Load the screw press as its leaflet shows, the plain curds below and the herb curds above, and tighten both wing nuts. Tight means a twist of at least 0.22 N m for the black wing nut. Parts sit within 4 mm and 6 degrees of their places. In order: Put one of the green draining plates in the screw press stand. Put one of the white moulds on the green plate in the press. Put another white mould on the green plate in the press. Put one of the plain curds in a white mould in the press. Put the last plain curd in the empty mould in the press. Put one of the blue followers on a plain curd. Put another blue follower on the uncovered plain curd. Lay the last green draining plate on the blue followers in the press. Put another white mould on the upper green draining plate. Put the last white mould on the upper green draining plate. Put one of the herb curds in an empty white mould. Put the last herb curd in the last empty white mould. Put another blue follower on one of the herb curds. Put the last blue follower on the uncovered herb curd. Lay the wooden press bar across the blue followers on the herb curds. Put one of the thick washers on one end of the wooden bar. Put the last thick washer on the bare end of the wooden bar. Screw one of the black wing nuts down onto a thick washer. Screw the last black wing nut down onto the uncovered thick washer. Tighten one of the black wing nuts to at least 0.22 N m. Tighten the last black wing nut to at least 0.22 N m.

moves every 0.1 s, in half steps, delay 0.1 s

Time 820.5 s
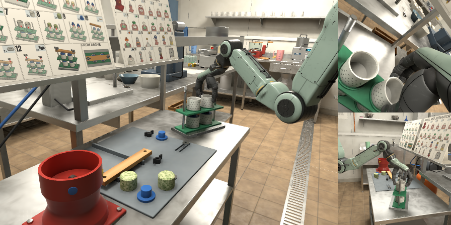C518 R545569529515598508441503580059t519516649i531595650m508594650r486551568e599550436

R497448491500500502500t500498500i500502500m500503500r500498507
R494448473i500501500m500501500r500498507
R488456447i500499500r500500506
R481466420498500502500r500500504
R475478405496498501500r500500503
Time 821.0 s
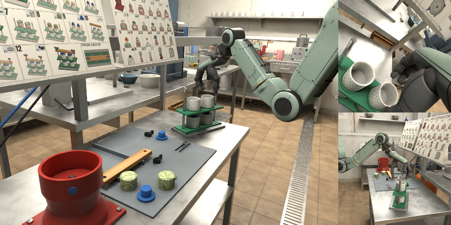C518 R543556518514599508440502580065t519514648i531599650m508598650r486549578e597550434

R472490400496498501500
R468504399496500501500
R466514399495500503500
R464522401
R461526402497498504500
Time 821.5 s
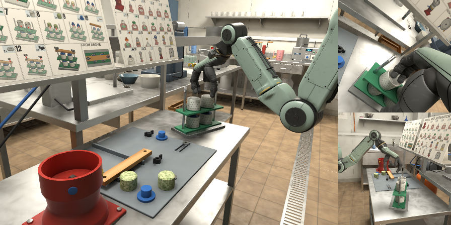C518 R534557493511599506440502580065t519514648i531599650m508598650r486548580e600554420

R461528404495498503500
R461530406
R460530408495500503500
R461526406
R461524406497498504500
